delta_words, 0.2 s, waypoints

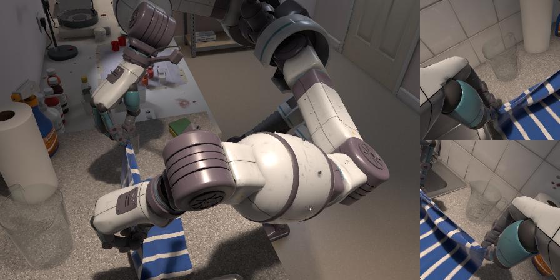R -196 510 643, 4 99 -10, -81 -3 -58, 0, tips 20 51 152, 31 65 155, 6 59 151. L -133 536 388, -1 98 21, 99 -1 11, 0, tips 20 -51 152, 30 -65 156, 6 -55 151. Camera 832, 1 63 78, 100 -1 0

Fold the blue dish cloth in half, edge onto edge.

R left 10 up 44 near 3 tipaway 0t505530486i497477489m500496498 L left 7 up 39 near 1 tipaway 0t505469486i498526488m501505497
